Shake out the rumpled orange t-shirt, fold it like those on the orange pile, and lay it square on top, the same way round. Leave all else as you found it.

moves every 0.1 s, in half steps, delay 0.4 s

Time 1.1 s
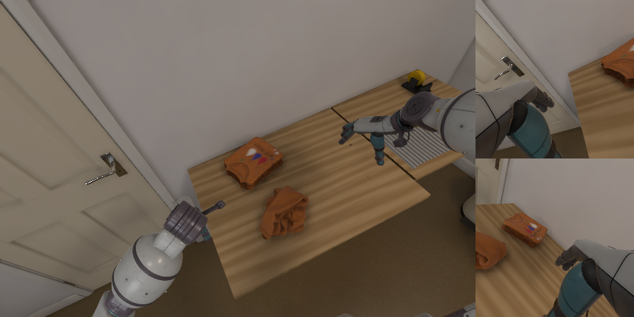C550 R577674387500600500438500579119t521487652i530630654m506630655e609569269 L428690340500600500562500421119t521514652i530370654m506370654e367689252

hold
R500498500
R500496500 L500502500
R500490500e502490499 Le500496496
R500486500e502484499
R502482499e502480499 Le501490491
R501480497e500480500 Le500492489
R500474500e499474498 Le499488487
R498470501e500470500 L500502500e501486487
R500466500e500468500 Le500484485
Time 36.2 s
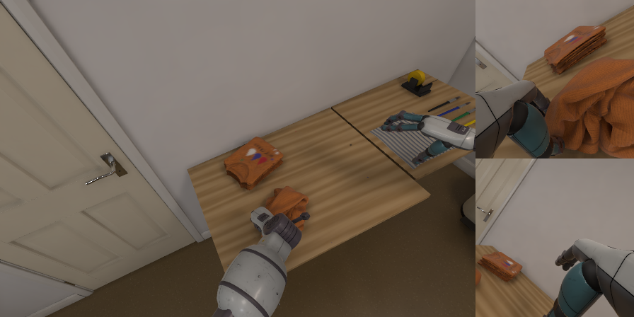C550 R601658378461582542444443560119t521486652i530630654m506630654e753639330 L487727344500600500561500421019t522466653i529426655m505426655e449649222

Lt500495500i500507499m500506500
Lt500494500i500507499m500506500
Lt500494500m500506500
Lt500492499
Lt501490497i500507497m500503498
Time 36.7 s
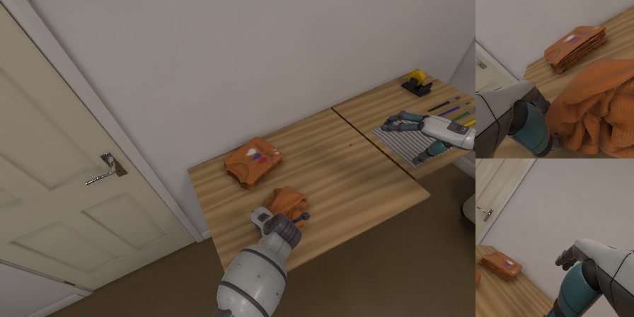C550 R601658378461582542444443560119t521486652i530630654m506630654e753639330 L487727344500600500561500421005t521459653i529434656m506433655e449649222

Lt502476492i499517494m501508496
Lt504464485i499525489m502512493
Lt505460482i498529487m502513493
hold
hold
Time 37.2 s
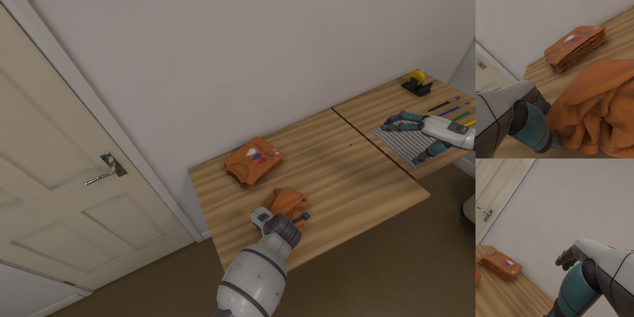C550 R601658378461582542444443560119t521486652i530630654m506630654e753639330 L487727344500600500561500421000t521457654i530436655m505438655e449649222

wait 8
L500498500
L502492499
L503482501
L505472502
L506466504
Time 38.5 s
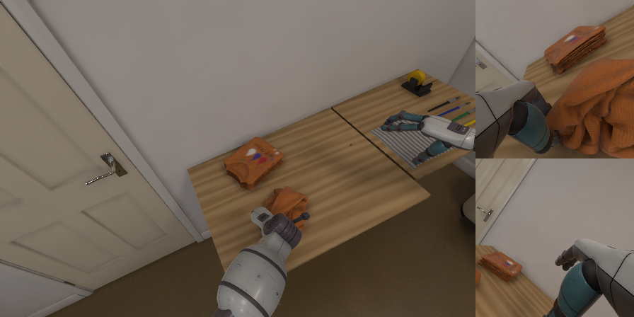C550 R601658378461582542444443560119t521486652i530630654m506630654e753639330 L487727344500600500561500421000t522457654i530438655m511439655e449649222

L507458501
L504452500
L503446501
L505444502
L507444506
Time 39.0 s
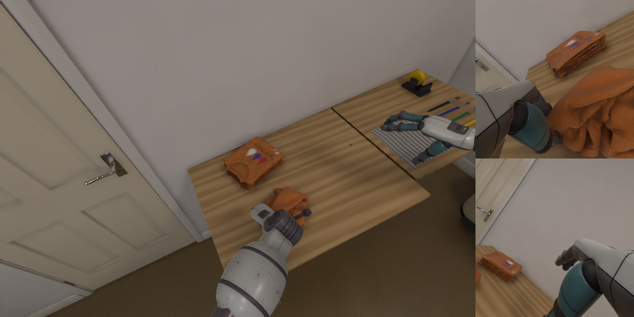C550 R601658378461582542444443560119t521486652i530630654m506630654e753639330 L488721345500600500562500421000t522457654i530438655m511439655e449647223

L507444508e496482512
L510444509e497482514
L510440509e497484514
L507440506e499488513
L505442502e497484510
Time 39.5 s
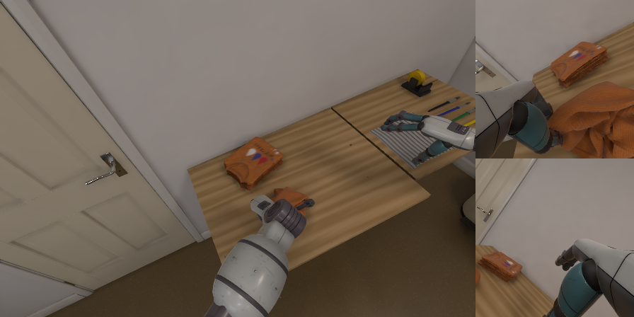C550 R601658378461582542444443560119t521486652i530630654m506630654e753639330 L490706345500600500562500421000t522457654i530438655m511439655e448644223

L506438504
L506438504
L509438505503502501500
L510434504
L512432502503502503500
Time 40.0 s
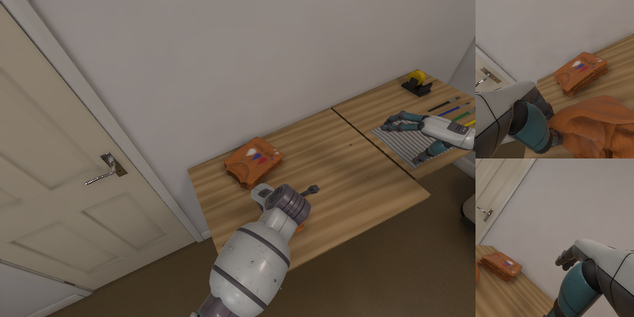C550 R601658378461582542444443560119t521486652i530630654m506630654e753639330 L492690347500600500562500421000t522457654i530438655m511439655e447639226

L512428504506502504500
L514426503506504504500e496478512
L512424504506504504500e497476514
L510420503508504503500e497476510
L509420501509506505500e497478508
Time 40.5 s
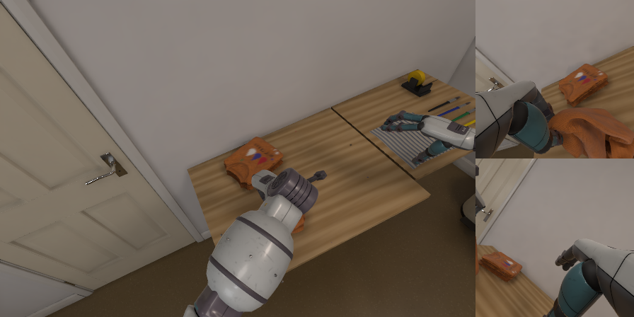C550 R601658378461582542444443560119t521486652i530630654m506630654e753639330 L494673348498600503560503420000t522457654i530438655m511439655e447636229

L509420501509506505500e497478510
L512420504509506505500e500480517
L515418505511506506500e500480517
L515422500511506506500e499480513
L514422499511506506500e499480513
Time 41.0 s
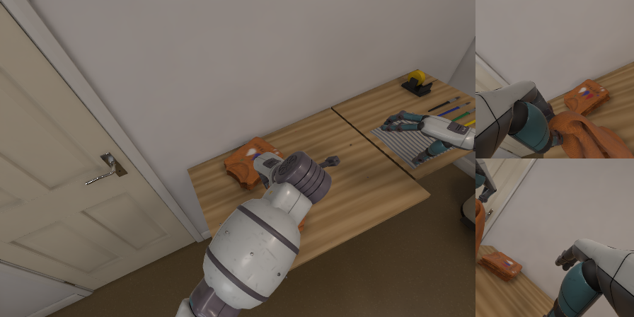C550 R601659378461582542444443560119t521486652i530630654m506630654e753639330 L497653349494599510557512418000t522457654i530438655m511439655e446630232

L512418502511506506500e500478517
L512420504511506506500e500478517
L510422504511506506500
L510426503511506506500
L508428499510506504500
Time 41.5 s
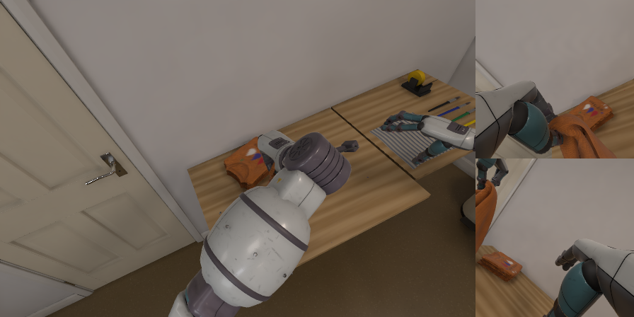C550 R601658378461582542444443560119t521486652i530630654m506630654e753639330 L500631350489597520551523417000t522457654i530437655m511439655e446625236

L510430498510506504500
L510432498511506506500
L512436502511506506500e500480511
L512440504509506505500e501478514
L512442502509506505500e504480516
